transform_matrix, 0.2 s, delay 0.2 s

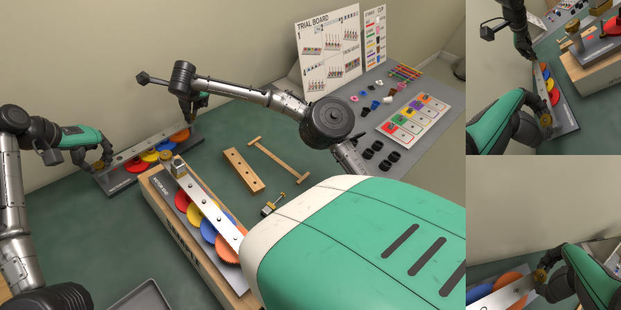R 735 -125 94, 0 0 -100, 69 -72 0, 20, tips 14 28 124, 24 63 125, 6 63 125, -10 43 56, -22 42 51. L 704 163 93, 0 0 -100, -24 97 -1, 19, tips 15 -29 124, 24 -63 125, 6 -63 125, -10 -42 56, -22 -42 51. Base. Camera 201 189 621, 48 -46 -75, -62 -78 8
right matrix: 0.719 0.695 0.000 0.735 0.695 -0.719 0.002 -0.125 0.001 -0.001 -1.000 0.094; gripper: 0.020; thumb: 0.014 0.028 0.124; index: 0.024 0.063 0.125; middle: 0.006 0.063 0.125; ring: -0.010 0.043 0.056; little: -0.022 0.042 0.051
left matrix: -0.971 -0.239 0.001 0.704 -0.239 0.971 -0.005 0.163 0.000 -0.005 -1.000 0.093; gripper: 0.019; thumb: 0.015 -0.029 0.124; index: 0.024 -0.063 0.125; middle: 0.006 -0.063 0.125; ring: -0.010 -0.042 0.056; little: -0.022 -0.042 0.051
base: 0.000 0.000 0.000

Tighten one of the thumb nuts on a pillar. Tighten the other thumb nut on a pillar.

right matrix: 0.717 0.698 0.000 0.735 0.698 -0.717 0.002 -0.125 0.001 -0.002 -1.000 0.094; gripper: 0.022; thumb: 0.014 0.027 0.124; index: 0.024 0.064 0.125; middle: 0.006 0.065 0.125; ring: -0.010 0.043 0.055; little: -0.021 0.042 0.051
left matrix: -0.970 -0.243 0.001 0.704 -0.243 0.970 0.002 0.163 -0.002 0.002 -1.000 0.094; gripper: 0.022; thumb: 0.015 -0.028 0.124; index: 0.024 -0.064 0.126; middle: 0.006 -0.065 0.125; ring: -0.010 -0.041 0.056; little: -0.021 -0.042 0.051
